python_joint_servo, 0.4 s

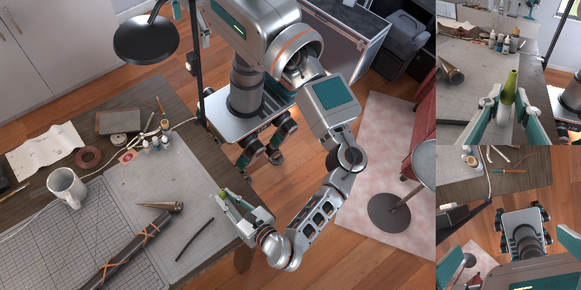R joints 151 1 -91 82 -76 119 -136, 336 67 342, 0 0 -100, 0 -100 0, 144. L joints 49 74 -40 68 -74 120 -135, 511 483 76, 6 -94 -34, -100 -5 -1, 24. Torso joints 231. Camera 744 804 1107, -27 -41 -87, -81 58 -2
right.servo_j([2.630, 0.010, -1.583, 1.430, -1.331, 2.078, -2.372])
right.gripper.move(0.144)
left.servo_j([0.864, 1.287, -0.694, 1.182, -1.288, 2.103, -2.355])
left.gripper.move(0.024)
torso.move(0.231)

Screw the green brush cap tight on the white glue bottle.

left.servo_j([0.872, 1.280, -0.701, 1.173, -1.303, 2.117, -2.366])
left.gripper.move(0.052)
